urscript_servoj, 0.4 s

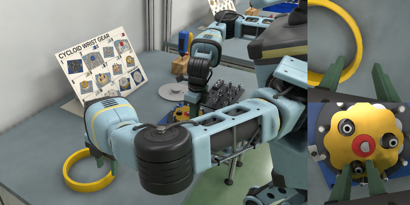R joints 111 7 -103 107 -94 78 -80, 357 38 61, 0 0 -100, 0 -100 0, 24. L joints 120 70 -113 101 -90 75 -60, 459 431 67, 0 0 -100, -100 0 0, 47. Torso joints 455. Base. Camera 12 855 688, 46 -70 -54, -84 -54 0
servoj([1.9348, 0.1185, -1.7939, 1.8643, -1.6348, 1.3589, -1.3884]) # right
rq_move(200) # right
servoj([2.0920, 1.2252, -1.9718, 1.7684, -1.5678, 1.3110, -1.0401]) # left
rq_move(146) # left
set_torso([0.455])
set_base([0.000, 0.000, 0.0000])

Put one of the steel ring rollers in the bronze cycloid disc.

servoj([1.9736, 0.1915, -1.7642, 1.9418, -1.6013, 1.3846, -1.3916]) # right
servoj([2.0921, 1.2244, -1.9718, 1.7690, -1.5680, 1.3115, -1.0386]) # left
set_base([0.000, 0.000, 0.0002])
